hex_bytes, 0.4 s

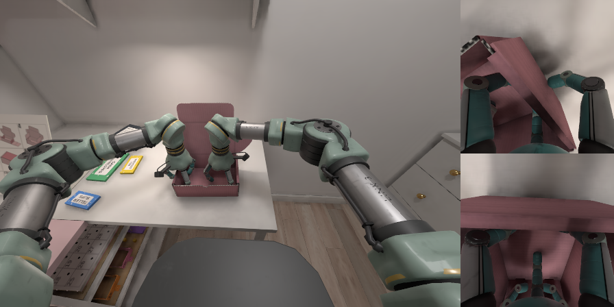R -32 500 407, 0 100 -1, -45 -1 -89, 71, tips 0 -44 147, 38 22 147, -36 21 146. L -186 499 406, 0 100 0, -100 0 -1, 40, tips 0 27 133, 27 -14 133, -24 -14 133. Base. Camera 518, 0 67 75, 100 0 0

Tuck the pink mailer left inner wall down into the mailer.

8008008008008008007638008008008008008007DC80C8028007FF80C800800800DE88008318017DF81580581E814805800800800
